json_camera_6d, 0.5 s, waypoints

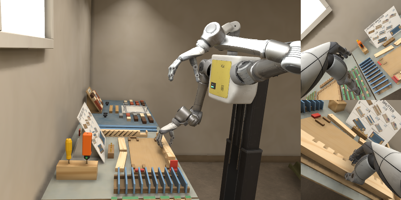R 95 286 1626, -5 99 16, -99 -3 -12, 33, tips 15 26 134, 25 73 135, 6 76 135, -12 75 131. L 153 -96 1157, -7 98 18, 100 5 8, 104, tips 9 10 133, 25 -112 135, 6 -113 135, -11 -113 131. Base. Camera 1475, 6 -98 -18
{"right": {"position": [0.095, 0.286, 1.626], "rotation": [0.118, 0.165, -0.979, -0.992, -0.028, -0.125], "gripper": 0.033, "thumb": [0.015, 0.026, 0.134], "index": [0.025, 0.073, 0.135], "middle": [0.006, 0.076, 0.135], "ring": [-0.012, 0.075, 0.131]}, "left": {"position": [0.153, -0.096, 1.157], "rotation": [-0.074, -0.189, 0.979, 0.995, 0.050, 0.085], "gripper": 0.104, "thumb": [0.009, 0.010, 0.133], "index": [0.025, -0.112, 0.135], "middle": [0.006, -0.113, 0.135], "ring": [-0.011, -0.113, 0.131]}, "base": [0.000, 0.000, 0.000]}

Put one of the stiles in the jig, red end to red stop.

{"right": {"position": [0.094, 0.295, 1.628], "rotation": [0.118, 0.166, -0.979, -0.992, -0.029, -0.124], "gripper": 0.018, "thumb": [0.018, 0.066, 0.118], "index": [0.023, 0.051, 0.128], "middle": [0.006, 0.064, 0.131], "ring": [-0.011, 0.070, 0.130]}, "left": {"position": [0.153, -0.096, 1.157], "rotation": [-0.074, -0.188, 0.979, 0.995, 0.050, 0.085], "gripper": 0.104, "thumb": [0.009, 0.010, 0.133], "index": [0.025, -0.112, 0.135], "middle": [0.007, -0.113, 0.135], "ring": [-0.011, -0.113, 0.131]}, "base": [0.000, 0.000, 0.000]}
